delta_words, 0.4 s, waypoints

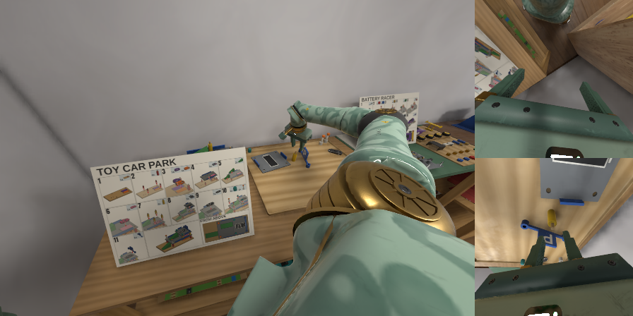R 300 444 653, 27 94 22, -65 1 76, 36. L -320 279 -24, 1 100 0, -58 1 -81, 110. Base. Head -54 39. Camera 543, 0 62 78, 100 0 0

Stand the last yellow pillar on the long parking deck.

R left 1 down 56 cw 1 L right 0 B500500500
